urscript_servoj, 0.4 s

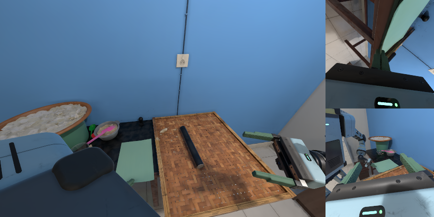R joints 64 23 -28 91 -58 82 -70, 464 -48 373, -32 95 -7, 93 32 20, 110. L joints -3 66 -54 126 -56 -65 43, 268 337 17, 85 12 -51, 42 41 81, 2. Torso joints 459. Camera 152 52 655, 67 49 -55, 59 -81 0
servoj([1.1188, 0.3972, -0.4839, 1.5956, -1.0175, 1.4245, -1.2235]) # right
rq_move(0) # right
servoj([-0.0510, 1.1488, -0.9499, 2.2070, -0.9774, -1.1431, 0.7467]) # left
rq_move(251) # left
set_torso([0.459])

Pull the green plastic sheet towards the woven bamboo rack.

servoj([1.1160, 0.3971, -0.4845, 1.5932, -1.0175, 1.4255, -1.2264]) # right
servoj([0.0335, 1.5366, -0.8541, 2.3259, -0.7161, -0.7802, 0.8129]) # left
rq_move(255) # left
